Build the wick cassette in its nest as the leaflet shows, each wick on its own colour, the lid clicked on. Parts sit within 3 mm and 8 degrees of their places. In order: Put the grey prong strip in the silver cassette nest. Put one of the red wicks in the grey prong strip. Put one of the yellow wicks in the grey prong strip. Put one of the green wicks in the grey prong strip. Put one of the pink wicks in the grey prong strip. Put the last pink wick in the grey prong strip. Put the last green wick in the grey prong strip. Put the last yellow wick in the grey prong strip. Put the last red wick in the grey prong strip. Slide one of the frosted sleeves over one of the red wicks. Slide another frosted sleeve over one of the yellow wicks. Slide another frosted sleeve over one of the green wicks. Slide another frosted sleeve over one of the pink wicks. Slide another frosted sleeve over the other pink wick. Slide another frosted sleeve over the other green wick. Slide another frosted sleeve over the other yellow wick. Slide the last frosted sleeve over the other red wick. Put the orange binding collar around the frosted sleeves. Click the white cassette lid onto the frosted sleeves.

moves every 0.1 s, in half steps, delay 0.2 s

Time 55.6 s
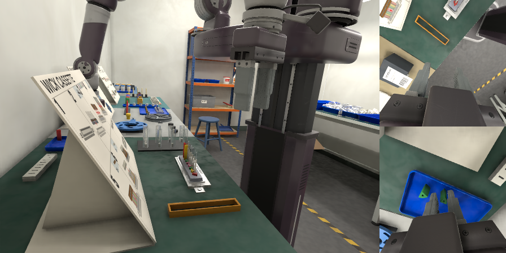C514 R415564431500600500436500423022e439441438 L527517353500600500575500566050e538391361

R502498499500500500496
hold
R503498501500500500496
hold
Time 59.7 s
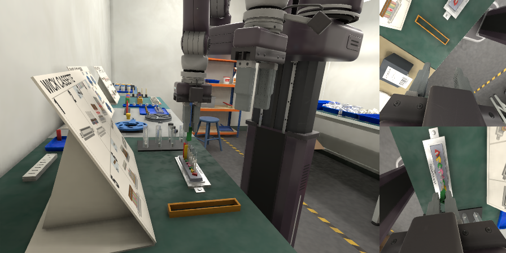C514 R499543403500600500403500474013e497417396 L527517352500600500575500566050e537391360

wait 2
R499500503
R500500504
R500500504
hold
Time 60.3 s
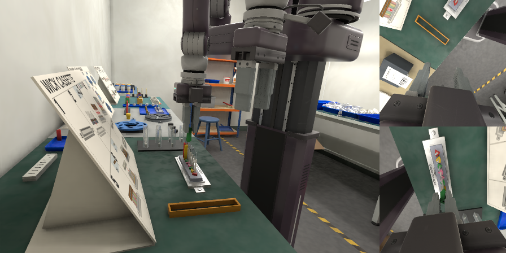C514 R499544403500600500403500474013e497417396 L527517352500600500575500566050e537391360

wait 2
R502500504
R502502504
R502504504
R502506504
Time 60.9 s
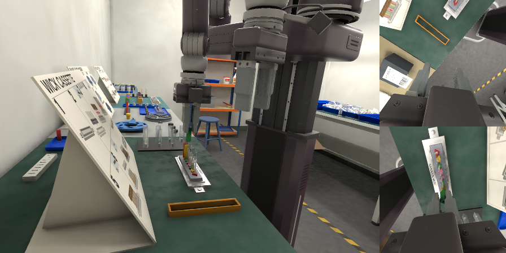C514 R499544404500600500403500474013e497417396 L527517352500600500575500566050e537391360

R502508504
R501510502
R501512502
R501512502
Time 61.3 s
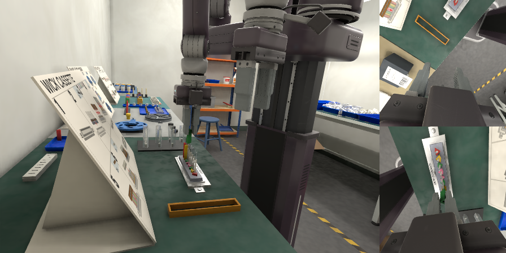C514 R499546404500600500403500474013e497420395 L527517352500600500575500566050e537391360

R501512502
R500510500
R500510500
R501514502
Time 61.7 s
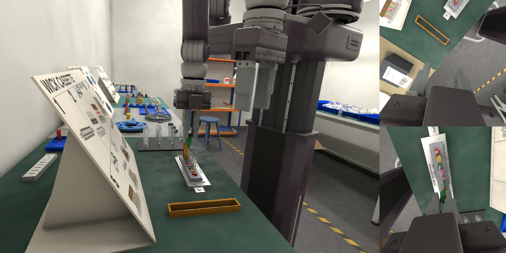C514 R499548404500600500403500474013e497422394 L527517352500600500575500566050e537391360

R504520503
R504522503
R502522504
R501520502
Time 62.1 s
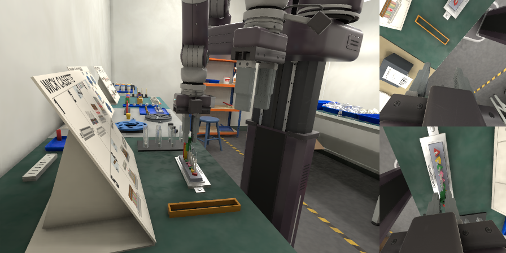C514 R499552404500600500403500474013e497427393 L527517352500600500575500566050e537391360

R501518502
R501514502
R499510503
R499506503
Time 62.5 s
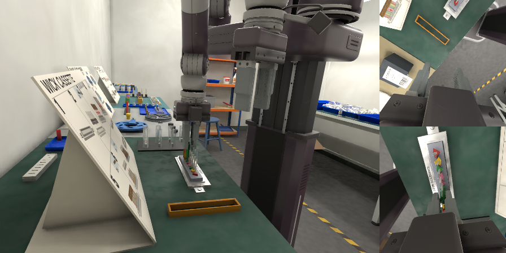C514 R500557404500600500403500474013e497431392 L527517352500600500575500566050e537391360

hold
hold
hold
hold
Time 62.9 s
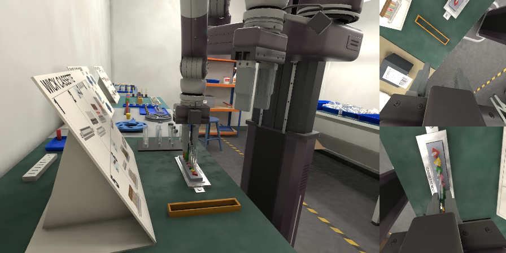C514 R499558404500600500403500474013e497432392 L527517352500600500575500566050e537391360

R501500502500502500515
R501500502500502500509
hold
hold
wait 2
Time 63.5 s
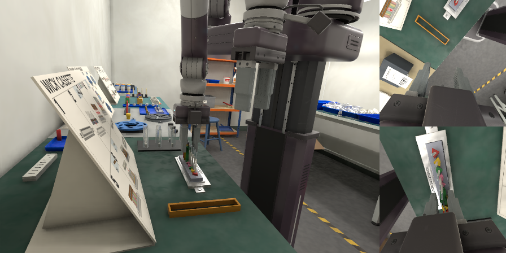C514 R499558404500600500403500475022e497432392 L527517352500600500575500566050e537391360

R501488502
R501476502
R499462503
R494452505500498500496
R470450521
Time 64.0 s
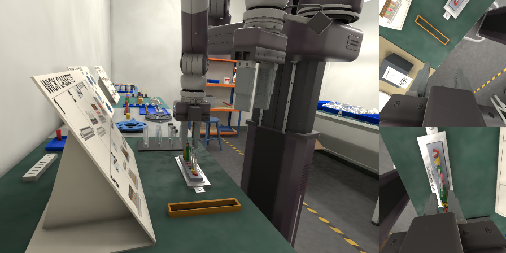C514 R499553404500600500403500475022e497427393 L527517352500600500575500566050e537391360

R441456540500498500500
R424472555500498500500
R423488562500496500500
R425496565
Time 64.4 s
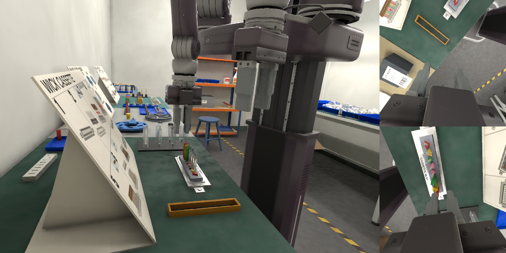C514 R489545410500600499404500473018e483419401 L527517352500600500575500566050e536391360

R427496564501496502503
R427496564
R426496567502496504500
R424498568502496504496
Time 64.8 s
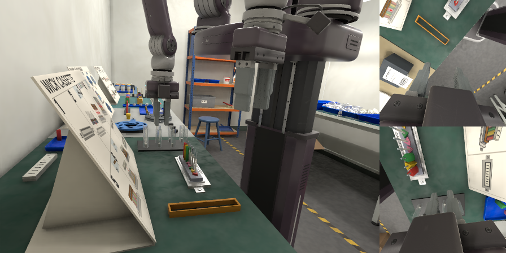C514 R473544423501600499404501471021e463418416 L527517352500600500575500566050e537391360

R423500571503496501500
R423500571503496501500
R423500566501496502500
R415506546501496502500
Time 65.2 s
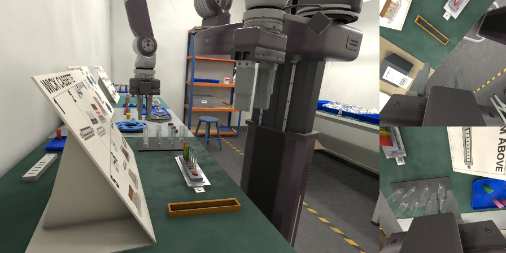C514 R456544438501600499405501468017e450417436 L527517353500600500575500566050e536391360

R408514525501496502500
R404518513503496501500
R403518511501496502500
R401516512501494502500
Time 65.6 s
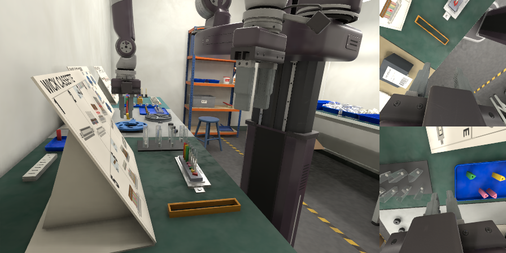C514 R438547445501600500406501465017e444420446 L527517353500600500575500566050e537391360

R404514513
R413516513501496502500
R424518508499496503500
R450522502
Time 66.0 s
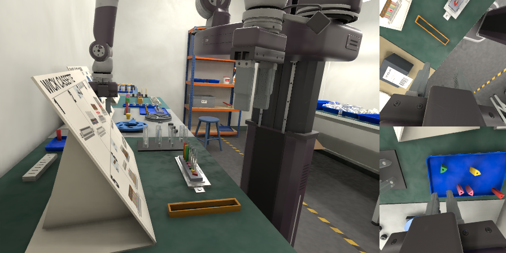C514 R417551447501600500408501462017e439427450 L527517353500600500575500566050e537391360

R479524497
R493522495501500502500
R497516495
hold
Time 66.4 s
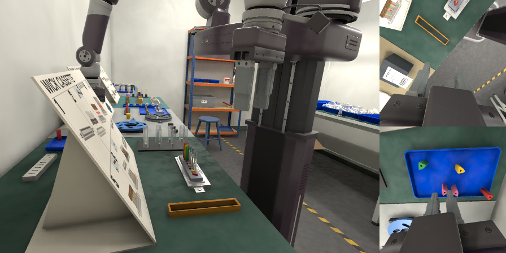C514 R410556446500600500408500461017e437434450 L527517353500600500575500566050e537391360

hold
R503498501
hold
hold
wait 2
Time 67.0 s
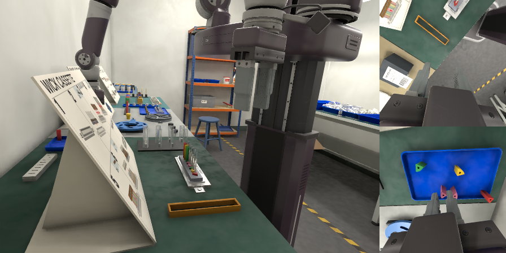C514 R410557446500600500408500461017e437435450 L527517353500600500575500566050e537391360

R504498498
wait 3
R501502497
R502508495
R503512496
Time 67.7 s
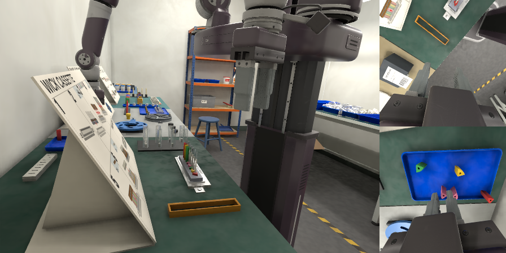C514 R410557446500600500408500461017e437436450 L527517353500600500575500566050e537391360

R501512497
R500506500
hold
hold
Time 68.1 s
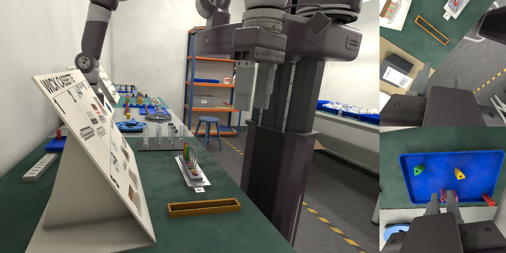C514 R410560445500600500408500461017e436438449 L527517353500600500575500566050e537391360

hold
R503500501
hold
R503502501
R503504501
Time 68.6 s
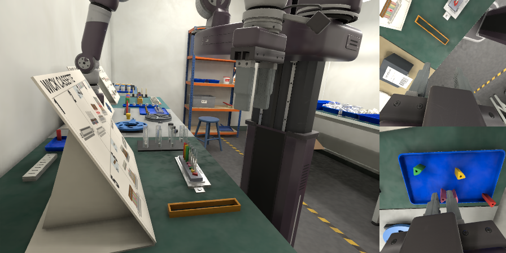C514 R410560445500600500408500461017e436438449 L527517353500600500575500566050e537391360

R503508501
R503508501
R503508501
R502506499
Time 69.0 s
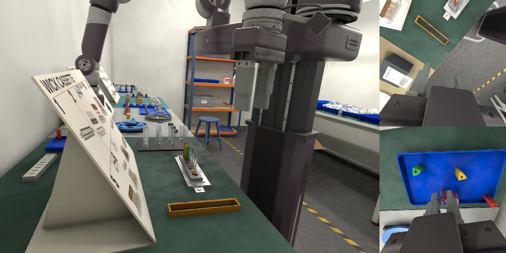C514 R410562445500600500408500461017e436440449 L527517353500600500575500566050e537391360

hold
hold
hold
R503498501500500500496
hold
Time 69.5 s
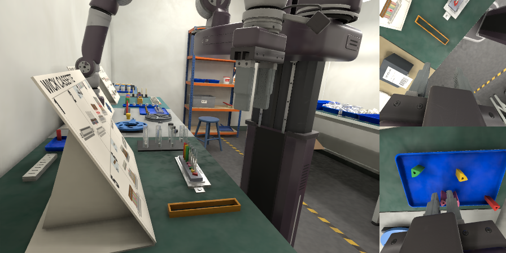C514 R410563445500600500408500461017e436441449 L527517353500600500575500566050e537391360

R502498499500500500496
hold
hold
R503498501500500500505
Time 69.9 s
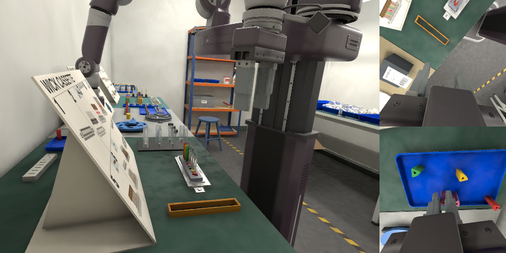C514 R410563445500600500408500461013e436441449 L527517353500600500575500566050e537391360

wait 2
R503488501
R503472501
R501450502
R507434501
R530428503
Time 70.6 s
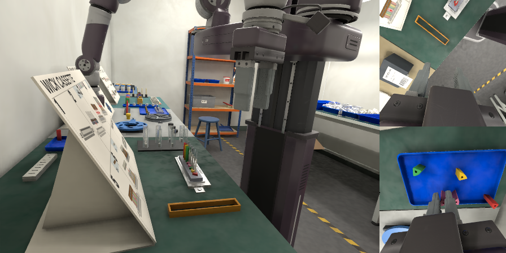C514 R410559446500600500408500461013e437436449 L527517353500600500575500566050e537391360

R556432506
R578446504
R591464500
R599480494502498499500
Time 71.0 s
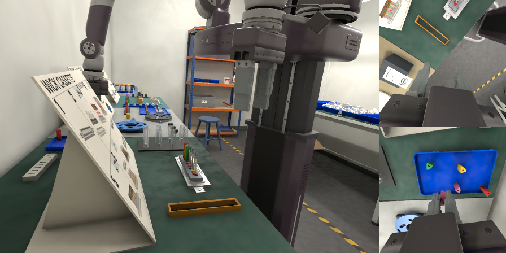C514 R417545447499600500408499461013e441420450 L527517353500600500575500566050e537391360

R601492489
R603494483499498498500
R601494480
R594494465
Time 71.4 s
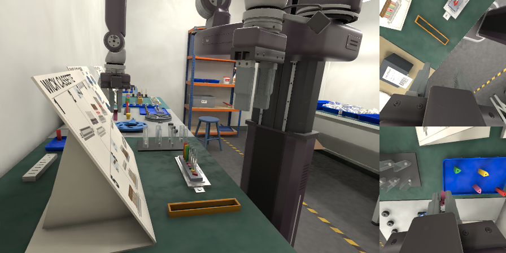C514 R438542445499600500408499460013e447414446 L527517353500600500575500566050e537391360

R585494450
R579494437
R580496430499498498500
R579496428
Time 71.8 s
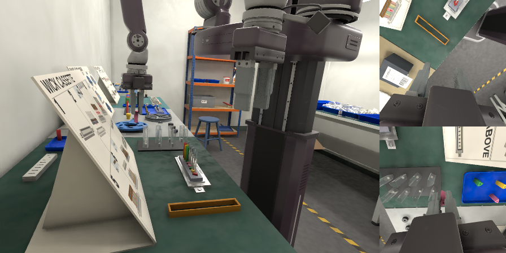C514 R455540438499600500408500460013e452413437 L527517353500600500575500566050e537391360

R578496431
R577498434
R576498432
R576498432
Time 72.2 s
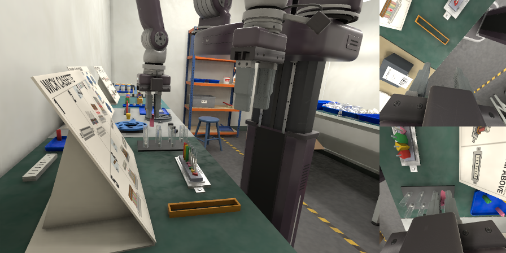C514 R473540422499600501409500459013e470413413 L527517352500600500575500566050e537391360

R574498433497498499500
R568498438
R562498445
R555502458
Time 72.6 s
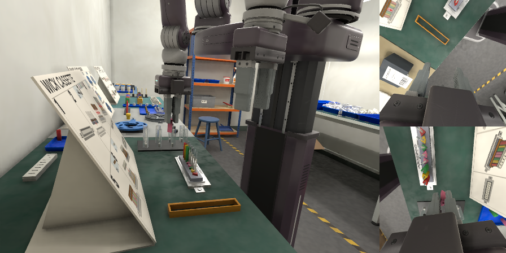C514 R489539408499600500409499459013e489413401 L527517352500600500575500566050e537391360

R546506467
R530510479
R514514489
R505512496
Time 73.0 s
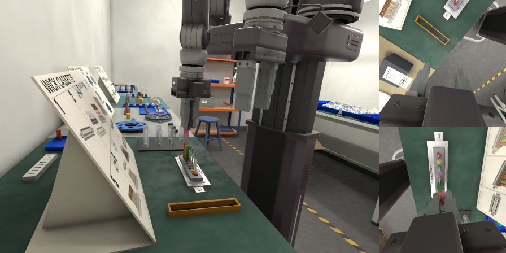C514 R500540400499600500409499459013e500414397 L527517352500600500575500566050e537391360

R502508499
hold
hold
Re493504481
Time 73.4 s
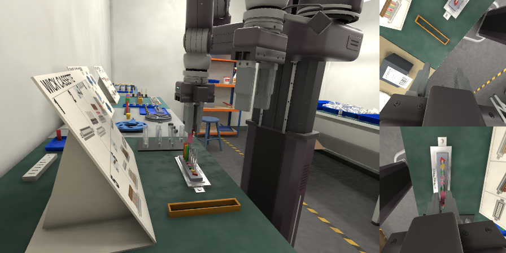C514 R501543398500600500409500459013e500416396 L527517352500600500575500566050e537391360

R501500502
hold
Re495500489
hold
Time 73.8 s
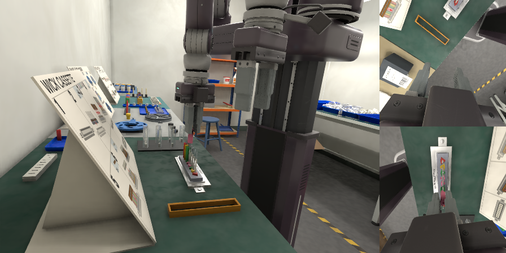C514 R501543398500600500409500459013e500416394 L527517352500600500575500566050e537391360

hold
hold
R501500502
R501504502
R501506502
